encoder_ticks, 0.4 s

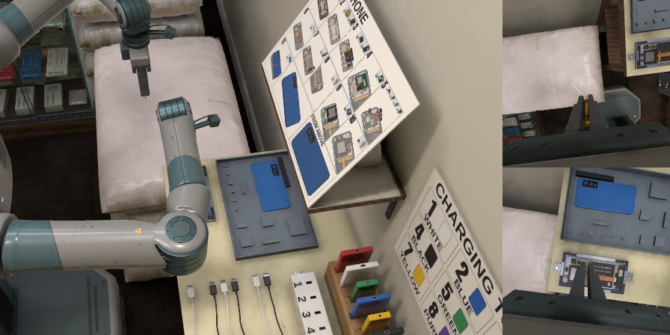R joints 87 13 -90 103 -104 90 -89, 575 32 44, 17 0 -98, -1 -100 0, 7. L joints 87 58 -72 127 98 -103 70, 470 292 141, 0 0 -100, 0 -100 0, 10. Torso joints 631. Base. Camera 474 -846 1219, 17 59 -79, 98 -21 5
3034,2200,1028,3225,870,3075,1033,7,3033,2709,1230,3498,3159,876,2845,10,631,0,0,2048

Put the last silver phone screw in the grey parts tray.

3023,2200,1020,3222,857,3067,1032,8,3033,2709,1230,3498,3159,876,2845,0,631,0,0,2048
